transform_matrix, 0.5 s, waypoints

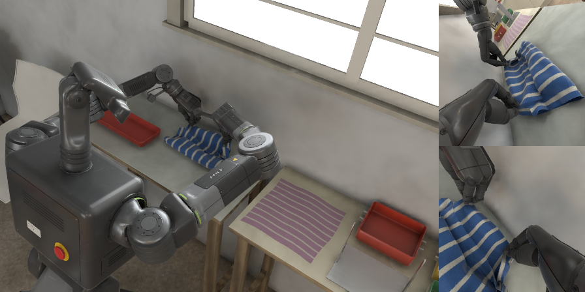R 662 -25 830, 2 0 -100, 96 27 2, 0, tips 19 51 123, 27 48 125, 7 43 124, -10 43 56, -22 42 51. L 680 155 827, 25 -6 -97, -6 100 -7, 0, tips 16 -40 125, 24 -50 126, 7 -49 126, -11 -43 56, -22 -42 51. Base. Camera -319 -608 1757, 65 41 -64, 58 -81 7
right matrix: -0.272 0.962 0.022 0.662 0.962 0.272 0.000 -0.025 -0.006 0.021 -1.000 0.830; gripper: 0.000; thumb: 0.019 0.051 0.123; index: 0.027 0.048 0.125; middle: 0.007 0.043 0.124; ring: -0.010 0.043 0.056; little: -0.022 0.042 0.051
left matrix: -0.967 -0.058 0.247 0.680 -0.074 0.996 -0.058 0.155 -0.242 -0.074 -0.967 0.827; gripper: 0.000; thumb: 0.016 -0.040 0.125; index: 0.024 -0.050 0.126; middle: 0.007 -0.049 0.126; ring: -0.011 -0.043 0.056; little: -0.022 -0.042 0.051
base: 0.000 0.000 0.000

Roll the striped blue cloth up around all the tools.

right matrix: -0.390 0.920 0.030 0.661 0.921 0.390 0.000 -0.031 -0.012 0.028 -1.000 0.834; thumb: 0.018 0.069 0.115; index: 0.021 0.038 0.121; middle: 0.005 0.037 0.120; ring: -0.010 0.042 0.057; little: -0.021 0.042 0.051
left matrix: -0.961 -0.056 0.271 0.678 -0.076 0.995 -0.063 0.155 -0.266 -0.081 -0.960 0.833; thumb: 0.016 -0.052 0.121; index: 0.022 -0.043 0.123; middle: 0.006 -0.043 0.122; ring: -0.010 -0.043 0.055; little: -0.022 -0.042 0.052
base: 0.000 0.000 -0.001
